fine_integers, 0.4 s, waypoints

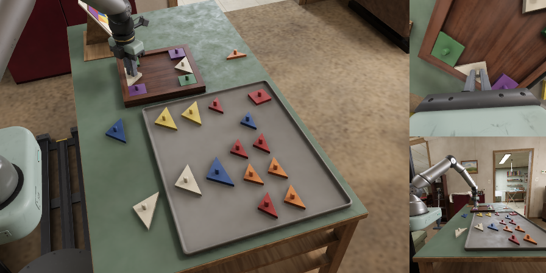R 444 414 45, 0 1 -100, 61 -80 0, 11. Base. Camera 395 -687 800, 18 68 -71, 95 -29 -5
44358,41441,4480,-29726,-10035,-56,1081,0,0,0

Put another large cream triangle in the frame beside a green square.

44324,41431,4496,-29784,-9886,-97,2781,0,67,0
